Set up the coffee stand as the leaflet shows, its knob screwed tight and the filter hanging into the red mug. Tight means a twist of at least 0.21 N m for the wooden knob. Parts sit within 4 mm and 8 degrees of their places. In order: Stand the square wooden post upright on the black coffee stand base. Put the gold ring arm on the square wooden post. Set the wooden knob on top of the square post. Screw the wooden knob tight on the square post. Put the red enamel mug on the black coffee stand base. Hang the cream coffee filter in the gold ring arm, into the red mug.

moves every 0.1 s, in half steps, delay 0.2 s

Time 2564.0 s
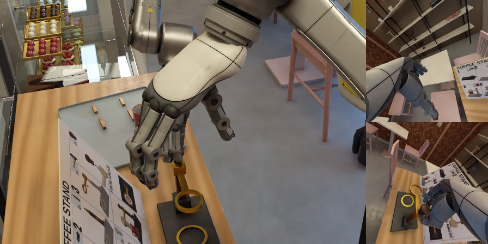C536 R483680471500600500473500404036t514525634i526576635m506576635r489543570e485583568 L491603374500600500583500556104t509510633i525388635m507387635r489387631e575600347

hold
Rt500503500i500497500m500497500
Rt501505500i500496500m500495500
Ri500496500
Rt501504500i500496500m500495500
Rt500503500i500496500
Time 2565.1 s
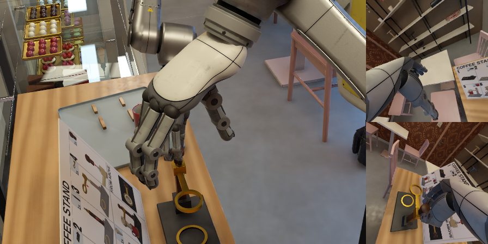C536 R483680471500600500473500404023t515531633i525570635m506570635r489543570e485583568 L491603374500600500583500556104t509510633i525388635m507387635r489387631e575600347

Rt501515496m500492497r500500497
Rt501514496r500500497
Rt501514496r500501497
Rt501514496r500501497
Rt501514496r500501497
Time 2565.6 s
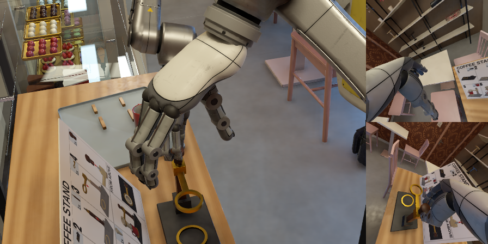C536 R483680471500600500473500404022t515531633i525570634m507570635r489543566e485583568 L491603375500600500583500556104t509510633i525388635m507387635r489387631e575600347

Rt500507499i500497500m500496499r500500499
Rt500501500i500499500m500499500r500499502
Rt500499500i500501500m500501500
hold
Rt500500499i500502500m500501500
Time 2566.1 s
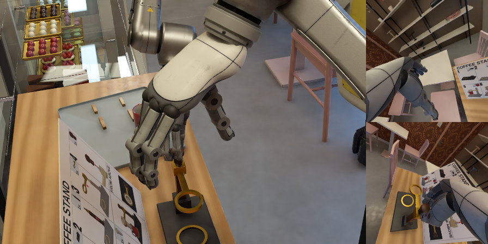C536 R483680471500600500473500404024t515530634i526570635m507570635r489544564e485583568 L491603375500600500583500556104t509510633i525388635m507387635r489387631e575600347

Rt500499500m500502500
Rt500497500i500503500m500504500
Ri500502500
Rr500500501
Rt500499500i500502500m500502500r500500503
Rt500499500r500500504
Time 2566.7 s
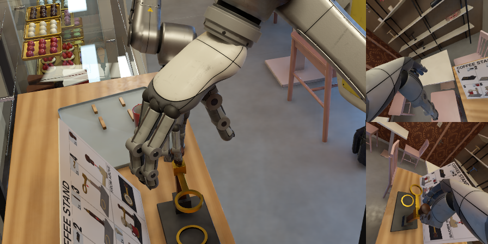C536 R483680471500600500473500404032t515527634i526573635m507575635r489543565e485583568 L491603374500600500583500556104t509510633i525388635m507387635r489387631e575600347

Ri500502500r500500504
Rr500500503
Rr500500502
Rt500502500i500498500m500497500
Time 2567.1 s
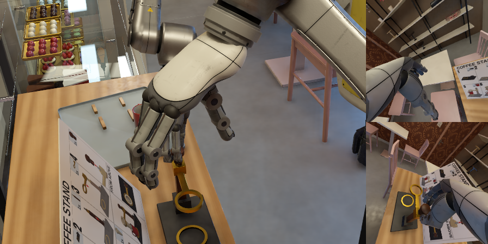C536 R483680471500600500473500404034t515526634i526576635m507576635r489543570e485583568 L491603374500600500583500556104t509510633i525388635m507387635r489387631e575600347

Rt500503500i500497500m500495500r500500501
hold
Rt500503500i500497500m500495500
Ri500497500
Rt500503500
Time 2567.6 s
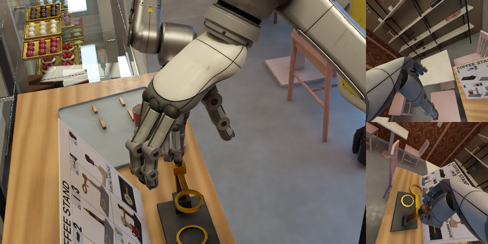C536 R483680471500600500473500404028t515528634i526573635m507572635r489543571e485583568 L491603375500600500583500556104t509510633i525388635m507387635r489387631e575600347

Rt500499500i500501500m500499499
Rt500506499i499499500m500496499r500500499
Rt501513497i499496499m500493498r500500497
Rt501516495i499493498m500492497
Rt501515496r500500497
Rt500507498i500498499m500496498r500500499
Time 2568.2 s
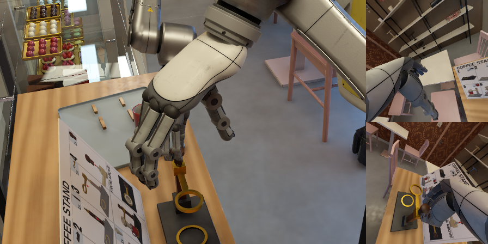C536 R483680471500600500473500404023t515530634i525570635m507569635r489543569e485583568 L491603375500600500583500556104t509510633i525388635m507387635r489387631e575600347

Rt500499500i500501500m500500501r500500502
Rt500499500m500501500
Rt500499500i500501500m500501500
Rt500499500i500502500
Rt500499500m500502500
Rt499496500i500503500m500504500
hold
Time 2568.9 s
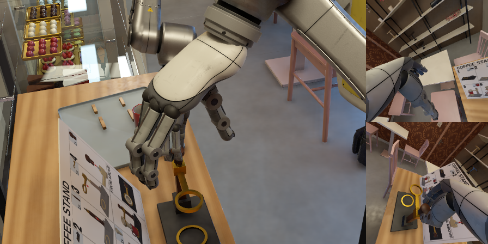C536 R483680471500600500473500404028t515528634i525572634m507571635r489543570e485583568 L491603374500600500583500556104t509510633i525388635m507387635r489387631e575600347

Rt500498500m500504500
Ri500502501r500500501
Ri500502501
Rt500500501
Ri500501500
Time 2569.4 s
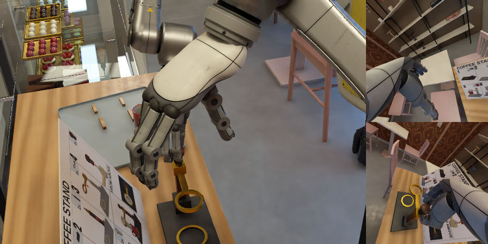C536 R483680471500600500473500404035t514525634i525576635m507577635r489543571e485583568 L491603374500600500583500556104t509510633i525388635m507387635r489387631e575600347

hold
Rt500503500i500496500m500496500
Rt501506500m500495500
Ri500495500m500495500
Rt500502500i500498500m500498500
Rt500506498i500498499m500498499r500500499
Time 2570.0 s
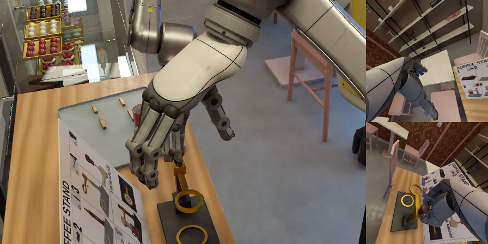C536 R483680471500600500473500404027t515529635i525572635m507572635r489543571e485583568 L491603375500600500583500556104t509510633i525388635m507387635r489387631e575600347

Rt501515495i499494498m499494497r500500497
Rt502523493i499490497m499490496
Rt502522493m499490496r500500497
Rt502522493i499489497r500500497
Rt502522493m500490497r500500497
Rt501522493r500501497
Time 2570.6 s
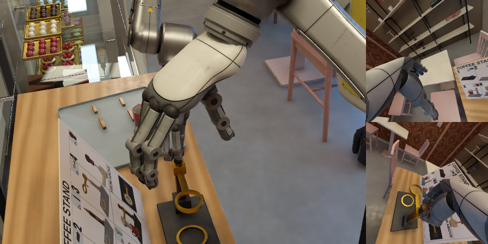C536 R483680471500600500473500404022t516532634i526570635m506570634r489543568e485583568 L491603375500600500583500556104t509510633i525388635m507387635r489387631e575600347

Rt501522493r500501497
Rt501521493i498491497r500501497
Rt500511497i499495499m500496498r500500499
Rt500501500i501500500m499500500r500499502
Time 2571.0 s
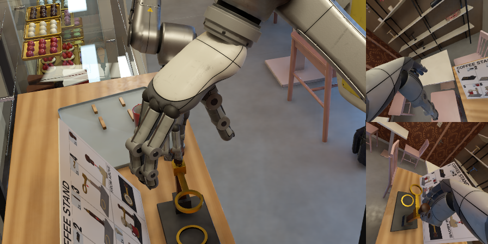C536 R483680471500600500473500404021t516532634i526569635m507569635r489544564e485583568 L491603375500600500583500556104t509510633i525388635m507387635r489387631e575600347

Rt500499500i500501500m500501500
Ri500501500
Rt500500499m501501500
Rt500500499i500501500m500501500
Rt499497500i500504500m500505500
Rt499496500
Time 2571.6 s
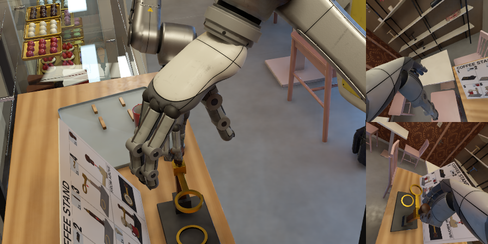C536 R483680471500600500473500404026t515529634i526571635m507571635r489543565e485583568 L491603374500600500583500556104t509510633i525388635m507387635r489387631e575600347

Ri500502500m500503500
Ri500501500m500501500r500500502
Ri500501500m500501500r500500504
Ri500502500r500500505
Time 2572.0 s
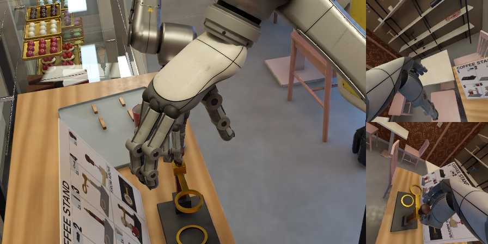C536 R483680471500600500473500404034t514525634i526574635m507576635r489543565e485583568 L491603374500600500583500556104t509510633i525388635m507387635r489387631e575600347

hold
Rr500500502
Rt500502500i500497500m500497500r500500501
Rt501504500m500496500
Ri500497500m500496500
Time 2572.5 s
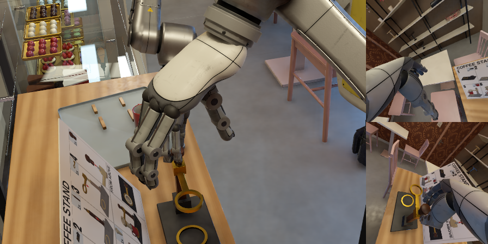C536 R483680471500600500473500404035t514525634i526576635m507576635r489543570e485583568 L491603375500600500583500556104t509510633i525388635m507387635r489387631e575600347

Ri500497500m500496500
Rt500502500i500497500m500496500
Rt500503500i500497500
Ri500497500m501500500
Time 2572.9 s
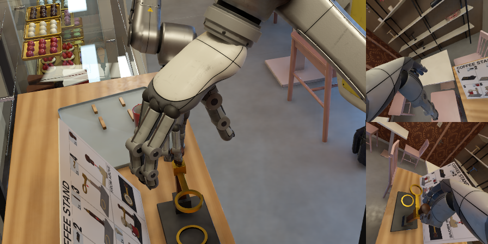C536 R483680471500600500473500404027t515529634i526572635m507571635r489543571e485583568 L491603375500600500583500556104t509510633i525388635m507387635r489387631e575600347

Rt500504499i499499500m500498499
Rt501511497i499496499m500494498r500500497
Rt501515496i499494498m499492497
Rt501514496r500500497
Rt501515496i499493498m500491497r500500497
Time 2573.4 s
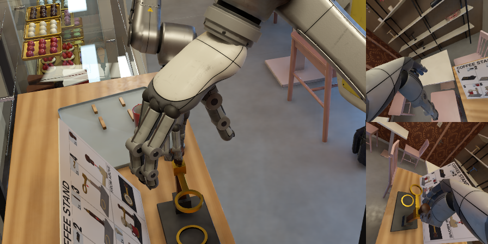C536 R483680471500600500473500404023t515531633i526569635m507570635r489543569e485583568 L491603375500600500583500556104t509510633i525388635m507387635r489387631e575600347

Rt501515496r500500497
Rt501515496r500501497
Rt501515496r500501497
Rt500508498i499497499m500496498r500500499
Rt500501500i500501500m499500500r500499502
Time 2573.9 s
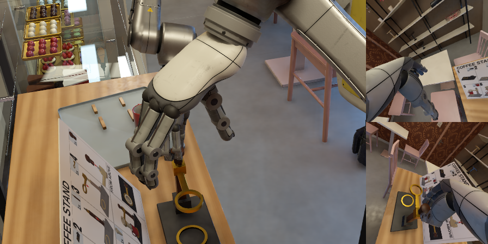C536 R483680471500600500473500404022t515531634i526569635m507569635r489544565e485583568 L491603374500600500583500556104t509510633i525388635m507387635r489387631e575600347

Rt500499500m500501500
Ri500501500
Rt500499500i500501500m500501500
Ri500501500m500501500
Rt499497500i500503500m500504500
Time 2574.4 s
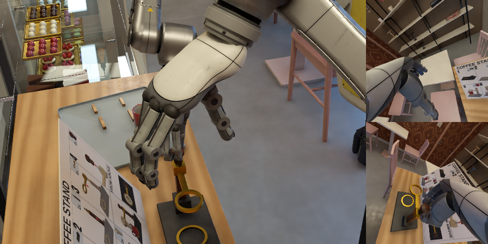C536 R483680471500600500473500404027t515528634i526571635m507571635r489543566e485583568 L491603374500600500583500556104t509510633i525388635m507387635r489387631e575600347

Rt499496500i500503500
Rt500497500
Rt500499500i500502500m500503500r500500502
Ri500502500m500502500r500500504
Rr500500504
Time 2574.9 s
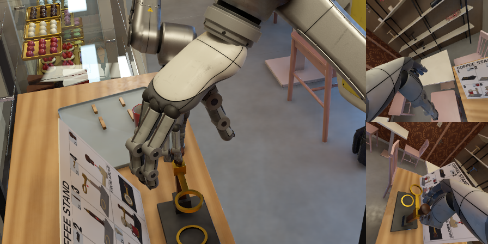C536 R483680471500600500473500404033t514525634i526574635m507575635r489543566e485583568 L491603374500600500583500556104t509510633i525388635m507387635r489387631e575600347

Ri500502500r500500503
Rt500499500
Rt500503500i500498500m500497500
Rt501504500m500495500
Ri500497500
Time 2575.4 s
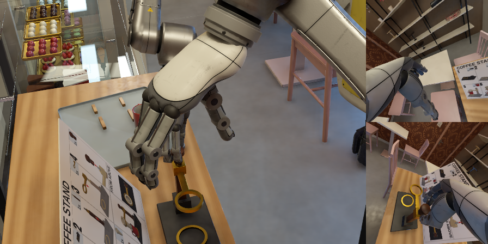C536 R483680471500600500473500404035t514525634i526576635m507576635r489543571e485583568 L491603374500600500583500556104t509510633i525388635m507387635r489387631e575600347

Rt500503500i500497500m500495500
Rt500503500i500497500
Rt500498500i500497500
Ri500497501m500500499
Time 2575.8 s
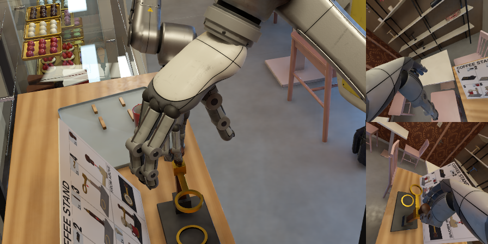C536 R483680471500600500473500404026t515529634i526572635m507571636r489543571e485583568 L491603375500600500583500556104t509510633i525388635m507387635r489387631e575600347

Rt500504499i499500500m500497499
Rt501512498i499498499m500495498r500501497
Rt501512498r500500497
Rt501511498i500497499m500494498r500500497
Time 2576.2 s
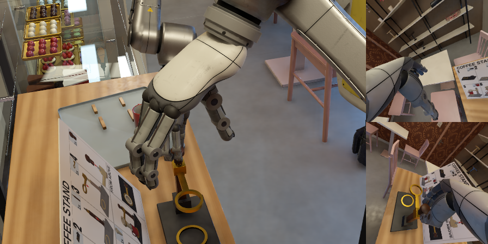C536 R483680471500600500473500404024t515530634i525570635m507570635r489543570e485583568 L491603374500600500583500556104t509510633i525388635m507387635r489387631e575600347

Rt500505499i500498500m500497499r500499500
Rt500499500i500500501m500499500r500500502
Rt500498500i500501500m500501500
hold
Rt500499500i500502500m500501500
